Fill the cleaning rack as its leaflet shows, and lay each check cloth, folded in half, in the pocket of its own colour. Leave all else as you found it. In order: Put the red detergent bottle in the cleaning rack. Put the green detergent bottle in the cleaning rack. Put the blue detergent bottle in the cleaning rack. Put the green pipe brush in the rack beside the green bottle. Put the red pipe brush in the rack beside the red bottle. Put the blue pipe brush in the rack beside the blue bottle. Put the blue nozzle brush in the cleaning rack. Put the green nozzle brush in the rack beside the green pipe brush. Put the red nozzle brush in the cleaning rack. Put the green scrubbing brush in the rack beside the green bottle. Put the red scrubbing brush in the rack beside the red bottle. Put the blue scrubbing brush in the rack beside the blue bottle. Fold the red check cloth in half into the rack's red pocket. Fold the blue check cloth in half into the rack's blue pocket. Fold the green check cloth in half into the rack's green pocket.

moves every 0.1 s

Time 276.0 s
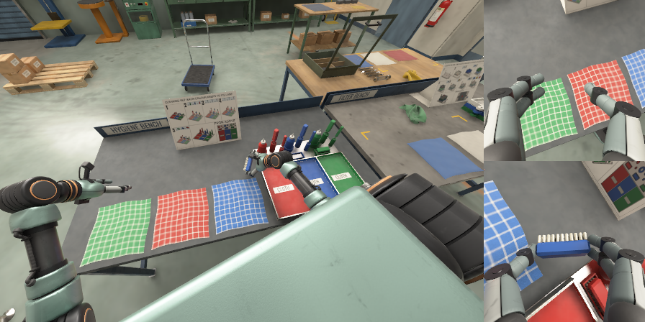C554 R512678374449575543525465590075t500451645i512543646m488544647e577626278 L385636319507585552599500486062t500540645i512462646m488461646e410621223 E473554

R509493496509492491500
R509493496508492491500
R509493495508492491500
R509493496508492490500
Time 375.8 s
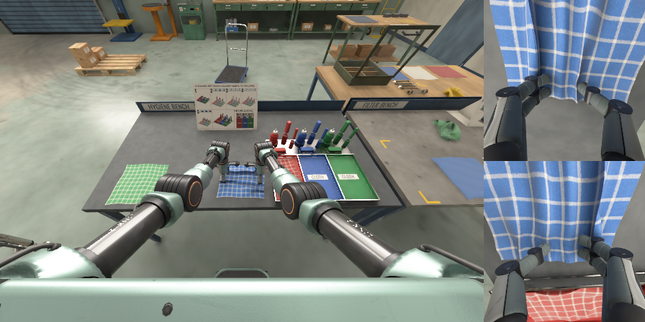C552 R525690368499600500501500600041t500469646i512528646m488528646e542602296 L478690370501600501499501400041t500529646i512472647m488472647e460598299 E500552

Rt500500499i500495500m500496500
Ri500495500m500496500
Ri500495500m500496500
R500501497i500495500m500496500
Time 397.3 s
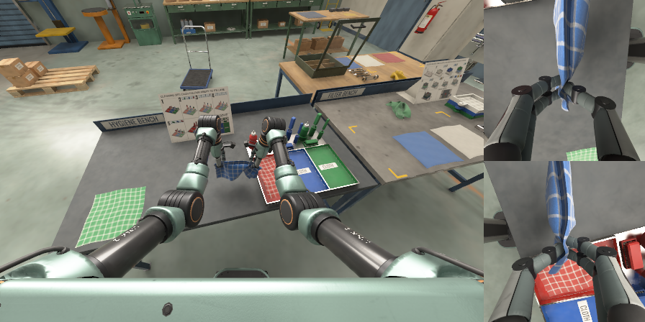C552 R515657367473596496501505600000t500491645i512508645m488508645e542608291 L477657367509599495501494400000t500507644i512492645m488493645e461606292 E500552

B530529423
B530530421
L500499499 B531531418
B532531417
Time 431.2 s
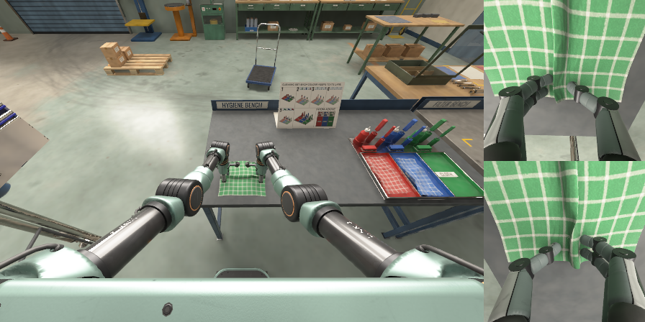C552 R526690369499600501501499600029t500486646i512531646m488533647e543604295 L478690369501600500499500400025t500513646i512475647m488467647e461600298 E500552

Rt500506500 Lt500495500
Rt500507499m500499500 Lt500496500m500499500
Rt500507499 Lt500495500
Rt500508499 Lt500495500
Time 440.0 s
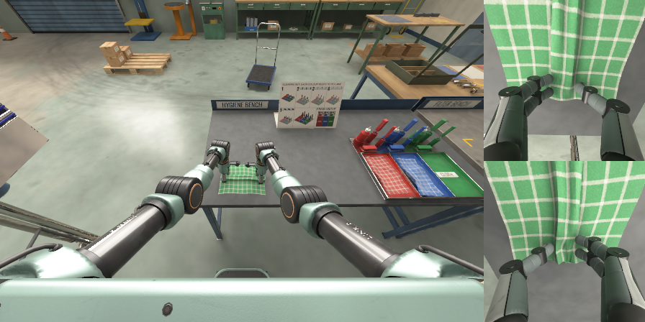C552 R525690367499600500501500600032t500475646i512524647m488524646e542604294 L479689369501600500499500400032t500525645i512476646m488476646e461599298 E500552

hold
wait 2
Lm500501500
R500500498 L500499497
L500500497
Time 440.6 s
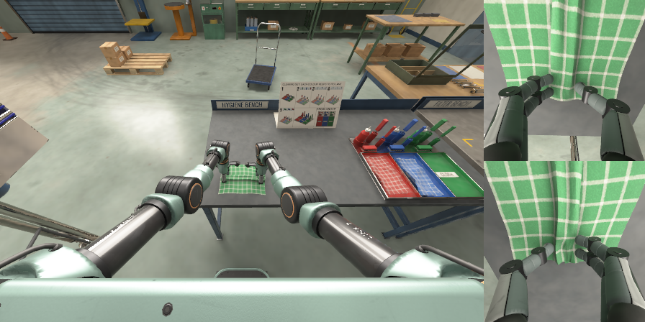C552 R525690367499600500501500600032t500475646i512524647m488524646e542604294 L479690369501600500499500400032t500525645i512476646m488476646e461599298 E500552

R500501497 L500501497
hold
Lm500501501
hold
hold
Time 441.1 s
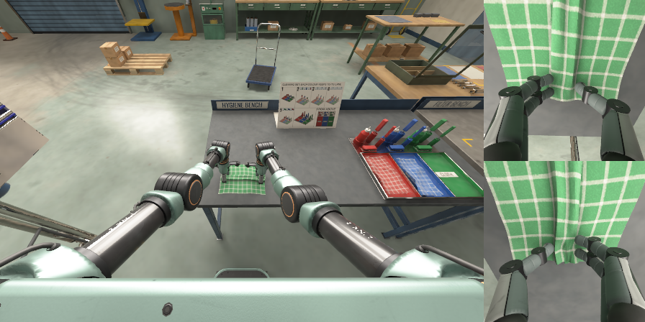C552 R525690368499600501501499600032t500475646i512524647m488524646e543604294 L479690370501600500499500400032t500525645i512476646m488477646e461597300 E500552

Rt500491500i500509500m500510501 Lt500510500i500491500m500490500
Rt500480499i500520499m500521500 Lt500521500i500483500m500479500
R500501498t500477499i500523499m500524500 Lm500475500
Rt500485499i500521499m500524500 Lt500513500i500487500m500476500
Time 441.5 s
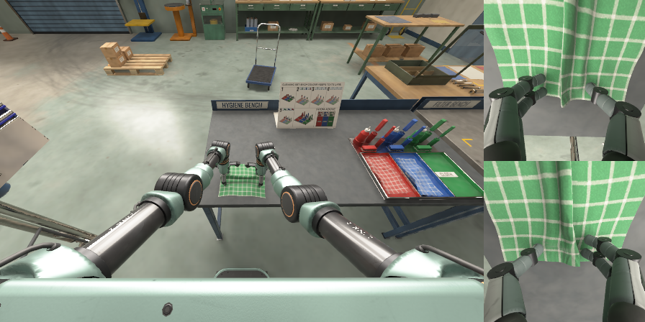C552 R525690368499600500501500600066t500456645i512541646m488537646e542604295 L479690370501600500499500400064t500544645i512462646m488463646e461597300 E500552

Rt500498500i500514499m500520500 Lt500502500i500491500m500481500
Ri500501500 Lt500498500
R501500499t500507501i500493501m500498501 L499500499t500496500i500502500m500501500
Rt500514499i500485501m500486500 Lt500491499i500510500m500512500
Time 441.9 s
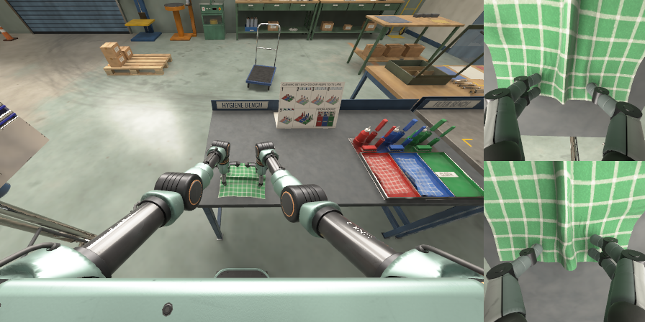C552 R525690368499600501501499600069t500458645i512545646m488544646e543604295 L479690370501600501499501400069t500543645i512458646m488455646e461597300 E500552

Rt500521497i500481499m500478498 Lt500484498i500516499m500518499
R501501497i500483499m500479498 Lt500483497i500516498m500518498
Rm500484498 Lt500490499i500511499m500515499
R500501495t500503500i500492499m500490499 L499500493i500507500m500512500
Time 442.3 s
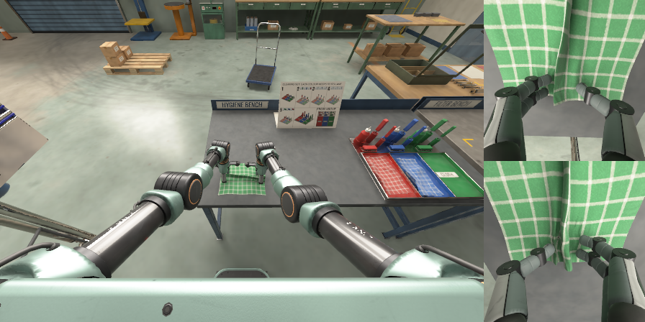C552 R525690368499600501501499600032t500477643i512530645m488524644e543604294 L479690370501600501499501400038t500526643i512474645m488469645e460596299 E500552

Rt500500501i500494500m500495500 Lt500500501
Rt500498502i500495500m500498501
Lt500512502i500487501m500492501
Rt500498501i500496500m500500501 Lt500516502i500482501m500485501
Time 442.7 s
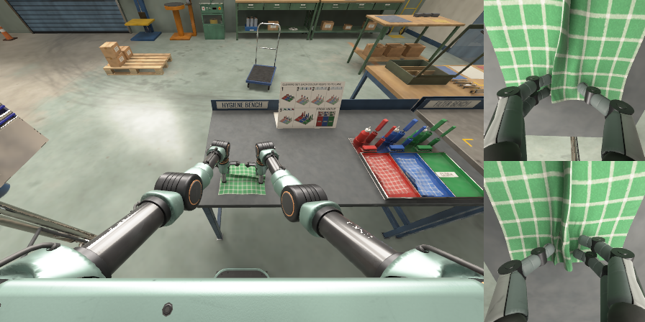C552 R525690368499600501501499600031t500476644i512528646m488521645e543604294 L479690370501600501499501400044t500531645i512471646m488470646e460597300 E500552

Rm500501501 Lt500514501m500483501
Rt500497501i500497501 Lt500512500i500490500m500483500
Lt500509500i500493500m500486500
Ri500498500 Lt500504500m500487500
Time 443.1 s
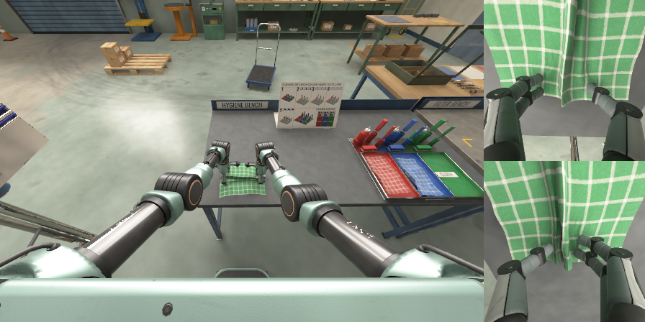C552 R525690369499600501501499600034t500474645i512528647m488522646e543603295 L479690370501600500499500400068t500544645i512460646m488459646e461597300 E500552

Rt500494501i500503500m500510501 Lt500499500i500495500m500489500
Rt500486501i500513500m500521501
Rt500485500i500517500m500526500 Lt500497500m500492501
Rt500486500i500518500m500526499 Lm500494501
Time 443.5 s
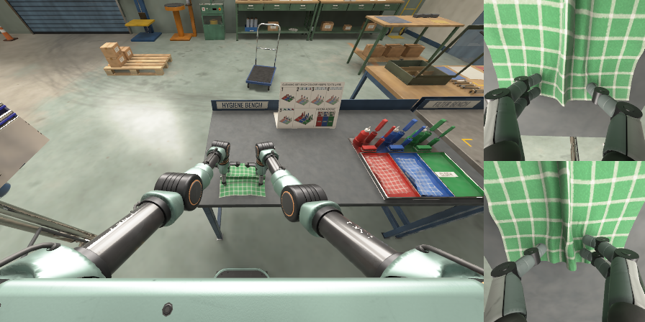C552 R525690368499600500501500600058t500461646i512537646m488535646e543604295 L479690370501600501499501400070t500543645i512457646m488454646e461597300 E500552

Rt500491500i500514500m500523499 Li500497501m500496501
Rt500498500i500511500m500517499 Li500500501m500497501
Li500502500m500498501
R501501499i500506500m500505500 Li500502500
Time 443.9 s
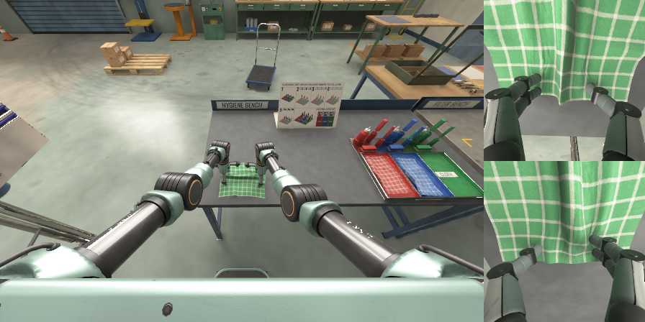C552 R525690368499600500501500600075t500457645i512546646m488552645e543604295 L479690370501600501499501400068t500542645i512458647m488457647e461597300 E500552

Rt500501500i500504500m500501500 Lm500498501
Ri500503501m500498501
Rt500502500i500501501m500496501 Lt500497500i500503500m500501501
Rm500495502 Lt500495500i500505500m500504500
Ri500500501m500494501 L499500497t500495500i500505500m500505500
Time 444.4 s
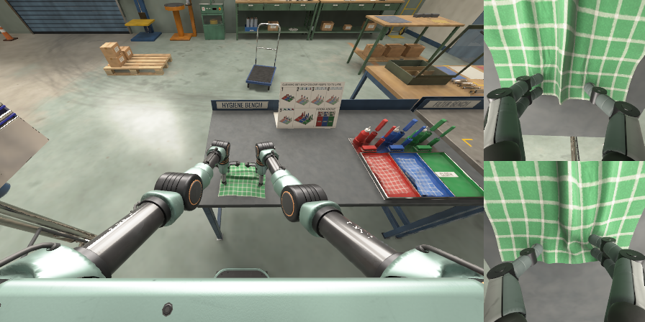C552 R525690368499600501501499600072t500458645i512544646m488549646e543604295 L479690370501600501499501400062t500539645i512461647m488458647e461597300 E500552

R501500498m500493501 L499500496t500495500i500505500m500505500
Ri500500501m500492501 Lt500495500i500505500m500505500
Rm500492500 Lt500495500i500505500m500505500
Rm500491500 Lt500495500i500505500
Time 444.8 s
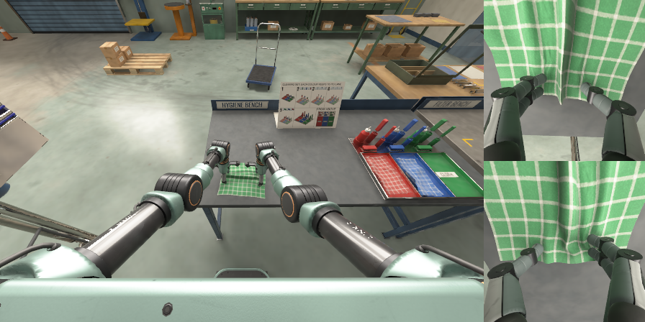C552 R525690368499600501501499600068t500458645i512543647m488544647e543604294 L479690370501600501499501400054t500534646i512466647m488459647e461597299 E500552

Ri500500499m500492500 Lt500495500i500505500
Rm500494500 Lt500495500i500505500m500505500
Rt500499500m500495500 Lt500495500i500506500m500501500
Ri500499500 Lt500495500
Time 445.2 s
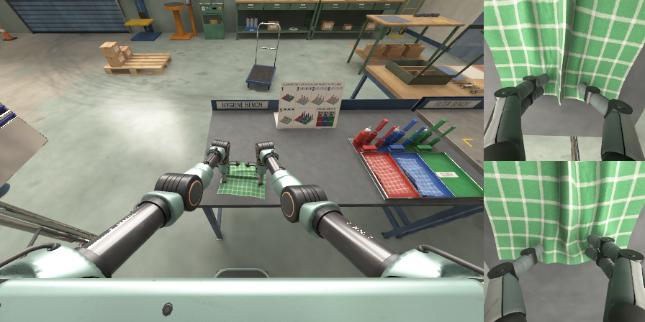C552 R525690368499600501501499600066t500458645i512542646m488541647e543604294 L479690370501600501499501400047t500529646i512469647m488460647e461597299 E500552

Lt500495500i500506500
Ri500499500 Lt500495500
Lt500494500i500506499
Lt500494500i500502499
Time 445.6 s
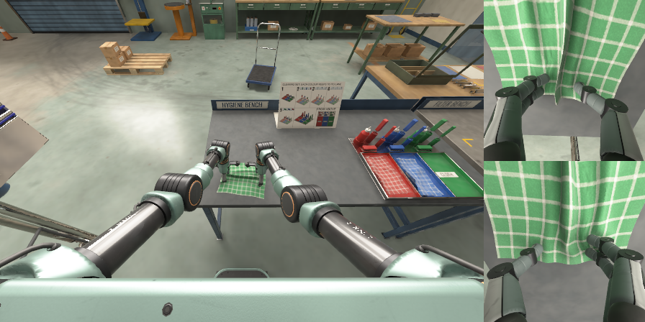C552 R525690368499600501501499600066t500458645i512542646m488541647e543604294 L479690370501600501499501400041t500523646i512470647m488460647e461597299 E500552

L499500494t500494500
Lt500494500
Rm500496500 Lt500494500m500501500
Lt500493499m500501500
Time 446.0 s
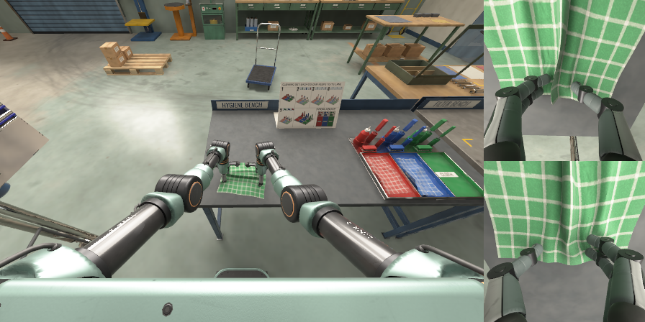C552 R525690368499600501501499600066t500458645i512542646m488541647e542604295 L479690369501600500499500400037t500519646i512471646m488459647e461598299 E500552

L499499498t500496498i500502500m500503500
R500502497 Lt500493497i500505499m500506500
Lt500492497i500508499m500508500
R500501495 L500499497
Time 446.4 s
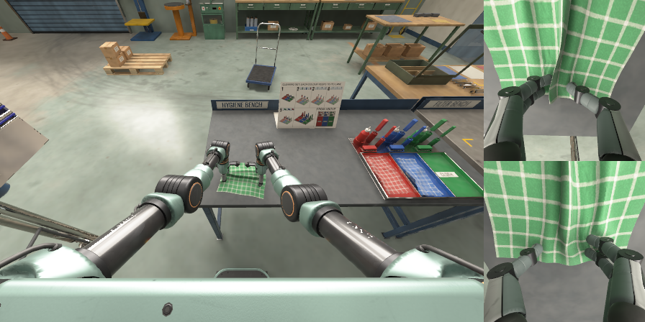C552 R525690368499600501501499600066t500457645i512541646m488540646e542603295 L479690369501600500499500400024t500510643i512477646m488463647e461598298 E500552

R501500495 L500500497i500505499m500507499
Rt500501500m500498500 Lt500497499i500504499m500508499
R500499499500500500500 L500498497500500500500t500501503i500502501m500505500
Li500502502
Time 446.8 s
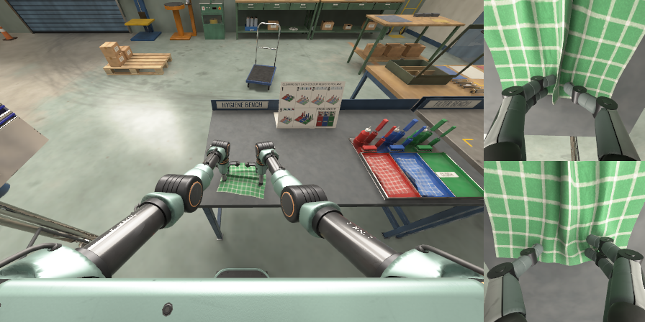C552 R525690368499600501501499600065t500458645i512541646m488539646e542604294 L479690370501600501499501400018t500508644i512481646m488467646e461598298 E500552

Lt500500502i500502501m500504500
Lt500496500i500504500m500505500
Rm500500501 Lt500496500i500505500
Lt500496500i500505500m500505500
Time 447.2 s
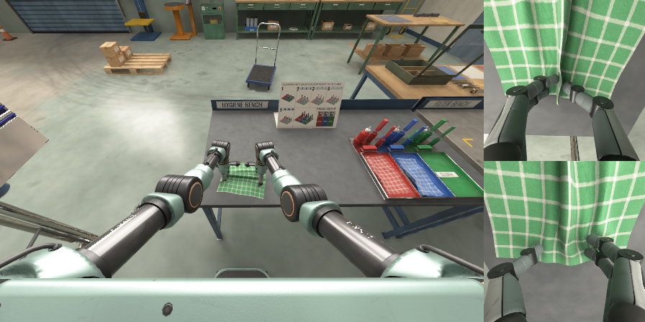C552 R525690368499600501501499600065t500458645i512541646m488539647e542603294 L479690370501600500499500400011t500505645i512485647m488470646e461598298 E500552

Rm500501500 Lt500496500i500505500m500505500
R500499497 Lt500496500i500505500m500505500
Li500505500m500505500
Rm500502500 Li500506500m500505500
